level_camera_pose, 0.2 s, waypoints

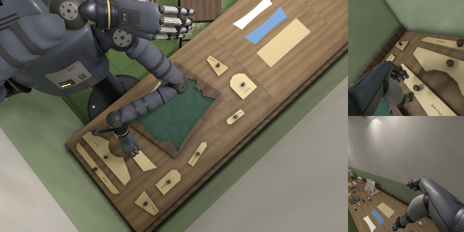R -7 482 343, 55 64 54, 82 -30 -48, 96, tips 15 -12 123, 21 106 124, 4 106 125, -13 107 122, -28 104 102. L -212 1108 41, 0 100 1, -35 0 94, 38, tips 15 -21 124, 21 -74 125, 4 -75 125, -12 -75 122, -27 -77 109. Camera 1181, 1 99 17, 100 -1 0
R498620336555564554582470452096t500500500i500500500m500500500r500500500l500500500 L447777260500600501465500594038t500500500i500500500m500500500r500500500l500500500

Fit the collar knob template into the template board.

L446778260500600500465500594039t500501500i500499500l500499500
